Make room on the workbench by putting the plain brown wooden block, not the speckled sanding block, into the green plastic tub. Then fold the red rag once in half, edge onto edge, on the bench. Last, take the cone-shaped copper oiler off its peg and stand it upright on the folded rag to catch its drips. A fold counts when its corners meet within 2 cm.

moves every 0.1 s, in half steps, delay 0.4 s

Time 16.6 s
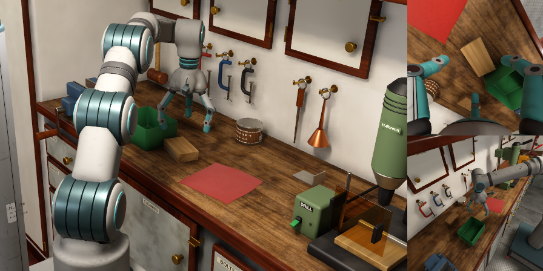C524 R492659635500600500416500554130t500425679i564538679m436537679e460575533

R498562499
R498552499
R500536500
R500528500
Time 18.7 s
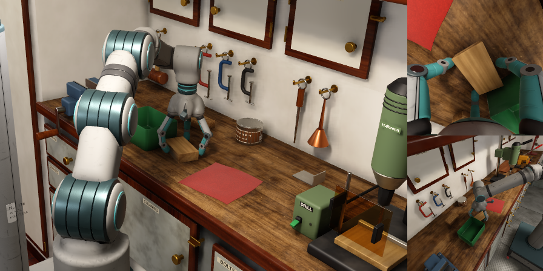C524 R492679634500600500416500554103t500439679i553531679m447530679e460579536

Rt500499500m505498500
Rm505498500
Rm505498500
Ri499500500m505497500
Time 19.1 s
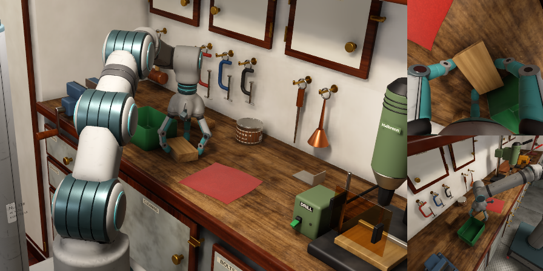C524 R492679634500600500416500554095t500444679i551530679m451528679e460579536

Rt500508499i491495499m508495498
Rt500515497i482489496m517491495
Rt500520495i474485492m523488491
Rm521491493
Rt500516496i470483491m521494494
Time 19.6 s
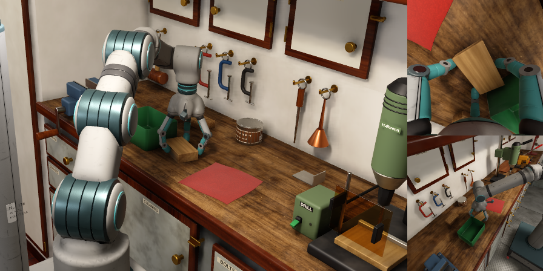C524 R492679634500600500416500554094t500442679i552530679m454526679e460579536

Ri472483492m518499496
Ri472482492m518501496
Rm519502495
hold
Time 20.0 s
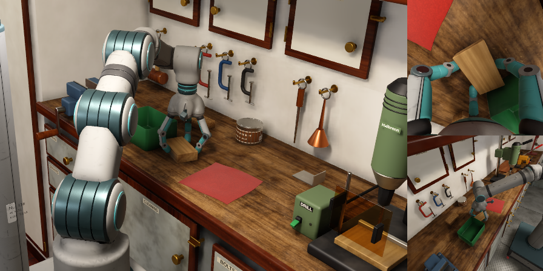C524 R492679634500600500416500554079t500453677i551530679m462515676e460579536

R503490499t500511497i472481491m519503495
R504476495
R505454493
R505434493m519503495
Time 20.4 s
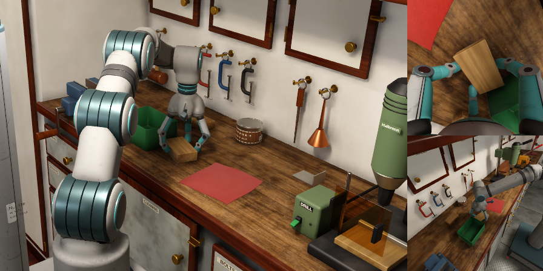C524 R492679634500600500416500554077t500455677i552530679m463515676e460579536

R503418497
R502410501i470482491m518504495
R487416512500498500500
R463438533502492501500t500511497i469483491m516494494
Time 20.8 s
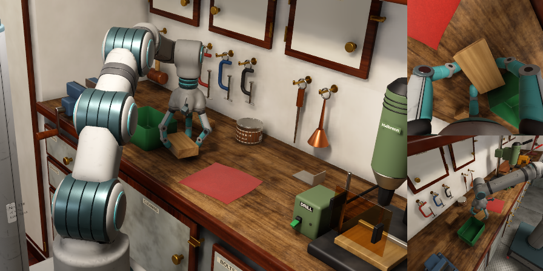C524 R492672633500600500416500554077t500455677i553529679m464516676e460577535

R445466551503486499500
R436488558505484498500
R430500563506484500500m517499495
R429502564506484500500
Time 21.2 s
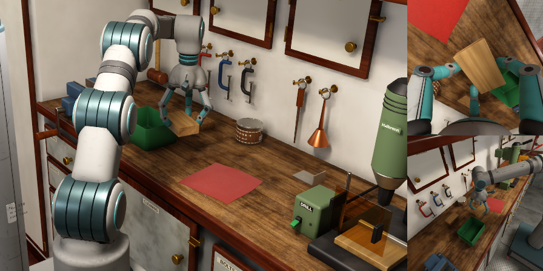C524 R489653636500600501415499552077t500456677i553530679m465517676e459574533

R433504561504484500500m517502495
R439502557504484500500
R452502545506488500500
R469500529504494500500i470481491m517502495
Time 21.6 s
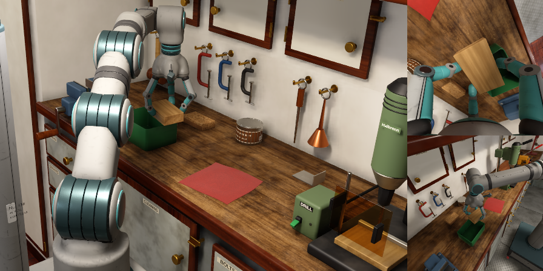C524 R476652648500600504409499542075t500457677i553530679m465513676e454580539

R485498516503496499500
R493500508502498501500
R496498505
Ri470481491m517503495
